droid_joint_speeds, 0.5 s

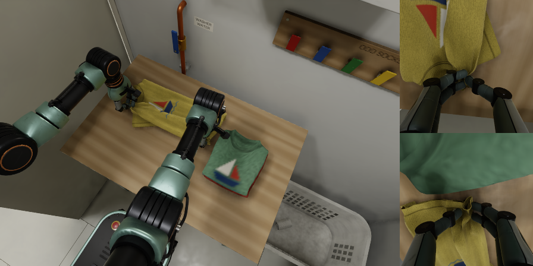R joints 36 -9 50 -7 -86 -168, 594 -154 828, 0 1 -100, -99 10 0, 15, tips 0 -16 144, 12 16 146, -12 16 146. L joints 28 -9 63 -6 -89 6, 574 155 833, 4 -3 -100, -100 -4 -3, 0, tips 0 6 142, 12 -6 144, -12 -8 144. Torso joints 807. Base. Camera 288 -278 1608, 36 17 -91, 47 -88 2

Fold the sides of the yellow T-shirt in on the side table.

[0.00, 0.00, 0.00, 0.00, 0.00, 0.00, 1.00, 0.000, 0.034, -0.011, 0.000, -0.024, -0.008, 0.000, -0.025, -0.009, 0.00, 0.00, 0.00, 0.00, 0.00, 0.00, 1.00, 0.000, 0.000, 0.000, 0.000, 0.000, 0.000, 0.000, 0.000, 0.000, 0.000, 0.000, 0.000, 0.000]
